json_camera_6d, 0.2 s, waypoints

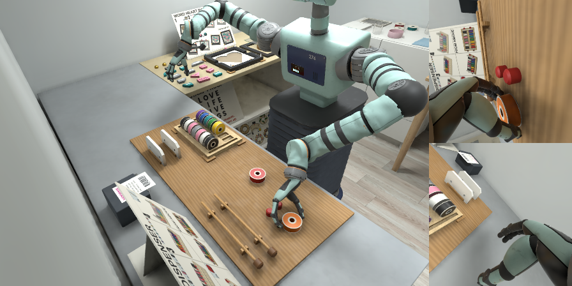R -157 -297 1233, 6 78 62, -80 41 -44, 68, tips 13 -1 105, 20 80 105, 6 79 105. L 219 220 795, 31 95 -9, 93 -28 25, 60, tips 13 -4 105, 20 -77 106, 5 -77 105. Base. Camera 704, -6 -78 -62
{"right": {"position": [-0.157, -0.297, 1.233], "rotation": [0.594, 0.472, -0.652, -0.802, 0.406, -0.437], "gripper": 0.068, "thumb": [0.013, -0.001, 0.105], "index": [0.020, 0.080, 0.105], "middle": [0.006, 0.079, 0.105]}, "left": {"position": [0.219, 0.220, 0.795], "rotation": [-0.217, 0.157, 0.964, 0.927, -0.276, 0.253], "gripper": 0.060, "thumb": [0.013, -0.004, 0.105], "index": [0.020, -0.077, 0.106], "middle": [0.005, -0.077, 0.105]}, "base": [0.000, 0.000, 0.000]}

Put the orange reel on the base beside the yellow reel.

{"right": {"position": [-0.157, -0.297, 1.233], "rotation": [0.594, 0.471, -0.652, -0.802, 0.407, -0.437], "gripper": 0.068, "thumb": [0.013, -0.001, 0.105], "index": [0.020, 0.080, 0.105], "middle": [0.006, 0.080, 0.105]}, "left": {"position": [0.220, 0.222, 0.796], "rotation": [-0.217, 0.157, 0.964, 0.927, -0.275, 0.253], "gripper": 0.050, "thumb": [0.013, -0.006, 0.105], "index": [0.020, -0.068, 0.105], "middle": [0.005, -0.070, 0.105]}, "base": [0.000, 0.000, 0.000]}
